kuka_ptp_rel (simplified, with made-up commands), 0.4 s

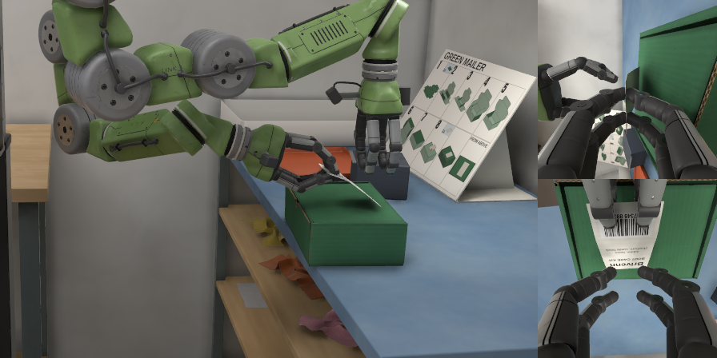R joints -21 13 72 25 50 -136 -19, 569 -16 148, 5 0 -100, -2 100 0, 26, tips 18 -21 147, 18 21 147, -18 20 147, -18 -21 147. L joints -53 -23 24 107 -39 -75 81, 485 -17 135, 96 1 -29, -29 -1 -96, 0, tips 19 3 146, 18 -6 146, -18 -5 146, -18 5 145. Torso joints 737. Base. Camera 162 -1470 531, 15 95 -27, 99 -14 5

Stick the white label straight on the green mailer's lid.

R: PTP_REL {A1 -0.31, A2 -2.98, A3 -1.14, A4 3.47, A5 -0.86, A6 1.20, A7 -0.52}
R: GRIP(25.5)
L: PTP_REL {A1 -0.52, A2 -0.44, A3 -0.29, A4 -1.97, A5 -1.26, A6 0.70, A7 2.32}
L: SET_index({index_x 0.0, index_y 1.0, index_z -1.3})
SET_torso({t1 -3.7})
